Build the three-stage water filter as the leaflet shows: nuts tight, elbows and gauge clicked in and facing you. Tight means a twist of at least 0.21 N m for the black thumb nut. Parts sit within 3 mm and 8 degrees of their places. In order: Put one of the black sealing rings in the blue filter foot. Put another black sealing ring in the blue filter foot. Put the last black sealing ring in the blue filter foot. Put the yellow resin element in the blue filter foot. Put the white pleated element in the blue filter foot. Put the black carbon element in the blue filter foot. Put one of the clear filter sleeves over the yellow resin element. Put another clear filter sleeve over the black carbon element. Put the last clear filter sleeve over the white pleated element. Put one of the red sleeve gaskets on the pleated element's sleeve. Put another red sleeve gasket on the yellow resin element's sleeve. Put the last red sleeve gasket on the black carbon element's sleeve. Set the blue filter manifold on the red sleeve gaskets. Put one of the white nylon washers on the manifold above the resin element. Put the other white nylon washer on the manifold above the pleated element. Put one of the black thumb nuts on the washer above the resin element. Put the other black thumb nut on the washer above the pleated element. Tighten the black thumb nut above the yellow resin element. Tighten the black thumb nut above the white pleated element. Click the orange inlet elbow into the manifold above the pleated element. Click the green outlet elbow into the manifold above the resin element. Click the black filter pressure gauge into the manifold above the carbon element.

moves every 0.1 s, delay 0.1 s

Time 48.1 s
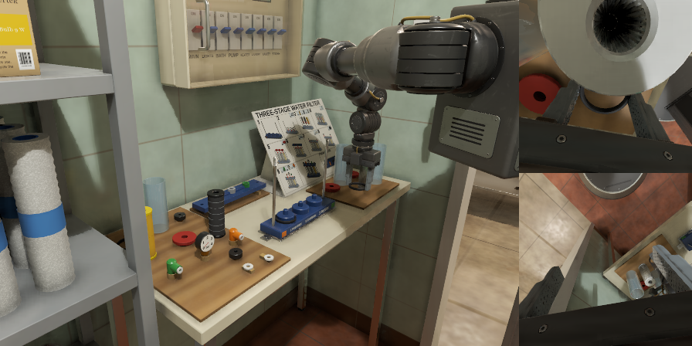C520 R644519491500600500405500469110e704440513 L582613532500600501575501434059e539512498

L491465458499491500500
L488469455499491500500
L485471456499491500500
L479473457499491500500e470473482
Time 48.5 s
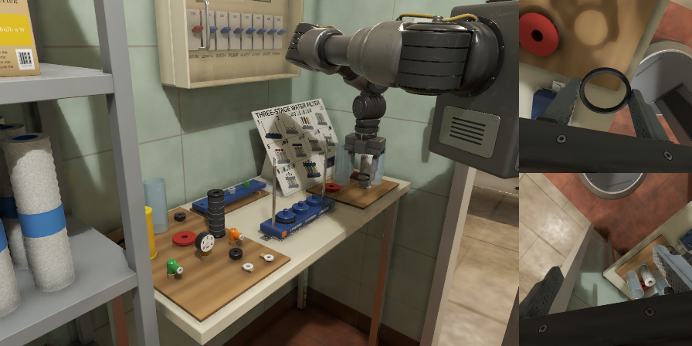C520 R643519490500600500405500469110e704440514 L578599515500600501583501444059e526503493

L473476460499491500500e470470479
L463482466499491500500e464476473
L454490475499491500500e457489467
L448499487499491499500e457498464
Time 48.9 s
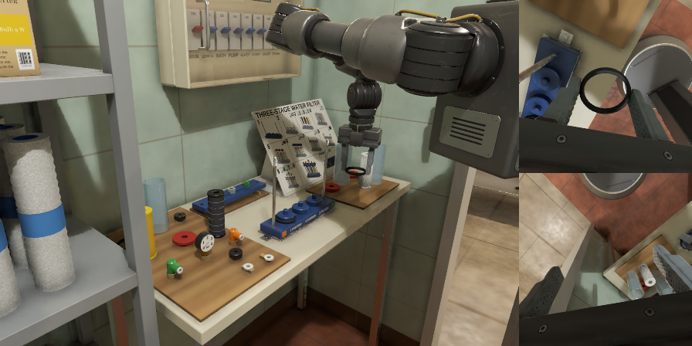C520 R644519490500600500405500469110e704441513 L565590500500600501589501455059e511494482

L447508497499491500500
L449517506500491500500
L457525512500491500500
L473534514500491501500
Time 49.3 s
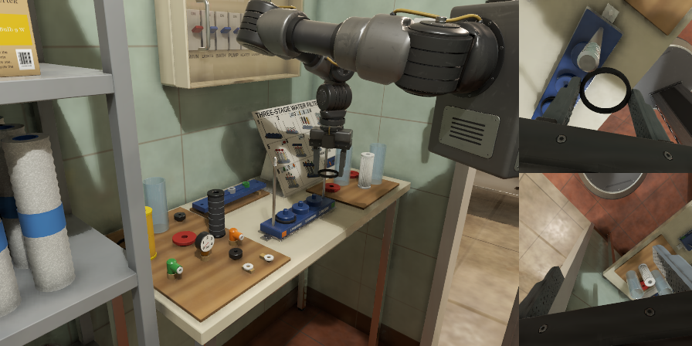C520 R643519490500600500405500469110e704440514 L545594500501600500594499466059e498499470

L490540513500492501500
L502537509501494501500
L506529505501496500500
L505515502
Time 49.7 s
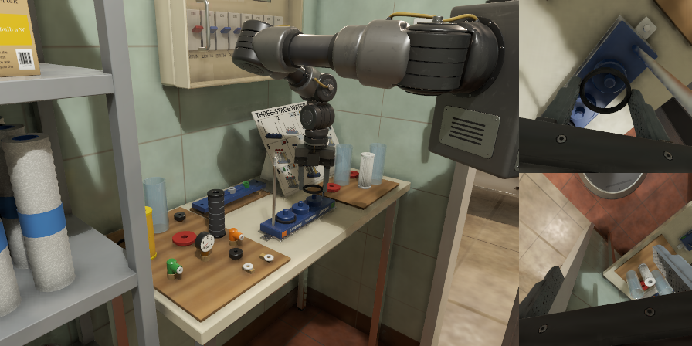C520 R643519491500600500405500469110e704440513 L540609504500600500597500476059e499509473

hold
hold
hold
hold
